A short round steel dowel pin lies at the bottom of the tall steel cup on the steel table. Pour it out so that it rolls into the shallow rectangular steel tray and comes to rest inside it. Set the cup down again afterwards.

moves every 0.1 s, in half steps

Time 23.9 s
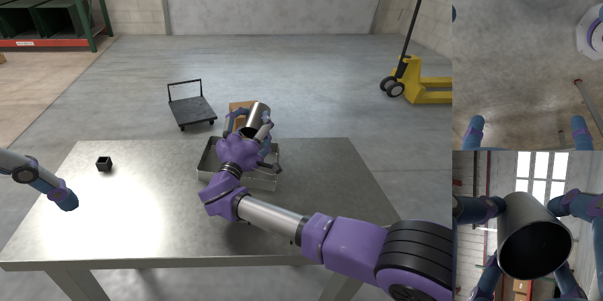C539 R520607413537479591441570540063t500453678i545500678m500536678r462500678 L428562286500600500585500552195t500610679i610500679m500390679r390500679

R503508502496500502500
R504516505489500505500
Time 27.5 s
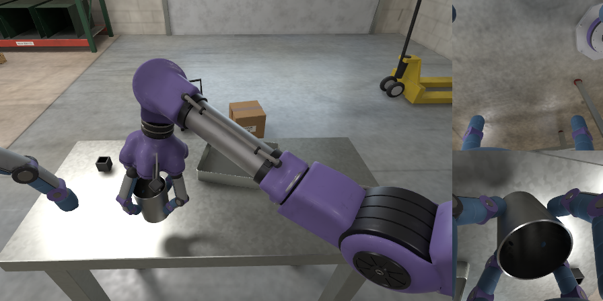C539 R456616345476597494419484557063t500453678i545500678m500536678r462500678 L428562286500600500585500552195t500610679i610500679m500390679r390500679

R465566456499510509500
R486576482500504497500
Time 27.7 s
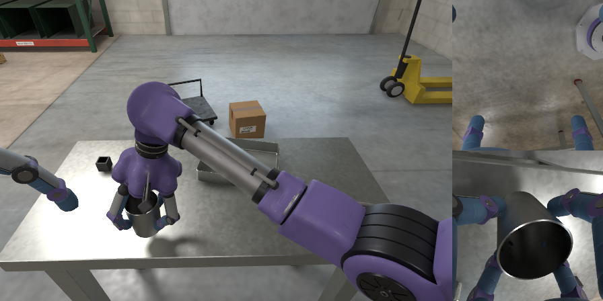C539 R453623341475597494421483559063t500453678i545499678m500536678r462500679 L428562285500600500585500552195t500610679i610500679m500390679r390500679

R497564498
R500542500501500498500
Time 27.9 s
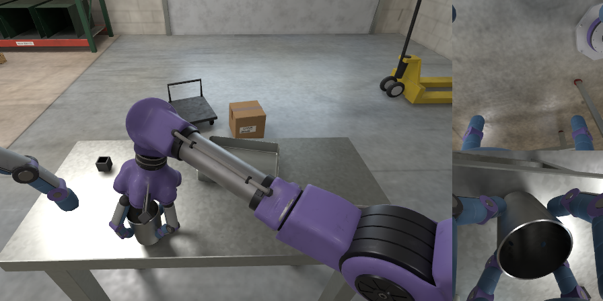C539 R452629341476597494421484560063t500453678i545499678m500536678r462500679 L428562286500600500585500552195t500610679i610500679m500390679r390500679

R502520501
R502508501
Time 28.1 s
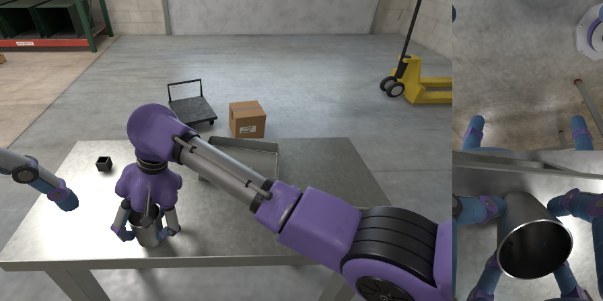C539 R453631341476597495421484559063t500453678i545499678m500536678r462500679 L428562286500600500585500552195t500610679i610500679m500390679r390500679

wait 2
Rt500508498i489500496m501492497r511498496
Rt500503499i496500499m500497499r504499499
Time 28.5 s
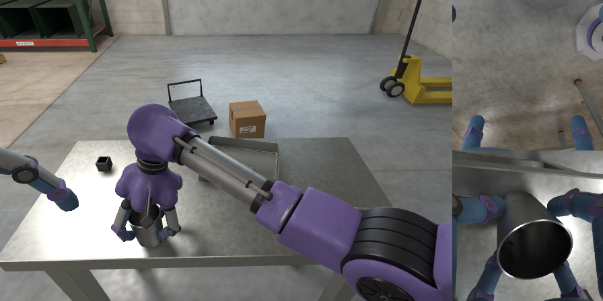C539 R453631341476597495421484559064t500453679i545499678m500536678r462500679 L428562286500600500585500552195t500610679i610500679m500390679r390500679

Rt500499500i501500500m500501500r499500500
Rt500497500i503500500m500503500r497500500
Rt500495500i505500500m500505500r495500500
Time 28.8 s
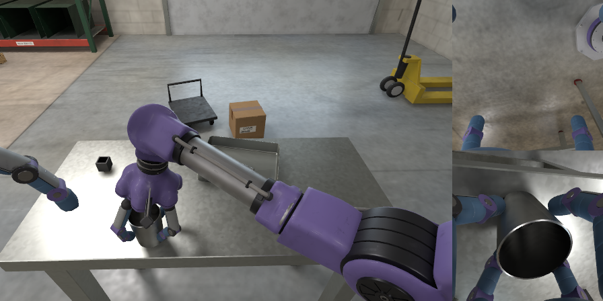C539 R453631341476597495421484559067t500451679i547499679m500538678r460500679 L428562286500600500585500552195t500610679i610500679m500390679r390500679

Rt500483500i517500500m500524500r477500499
Rt500488500i513500500m500522501r480500500
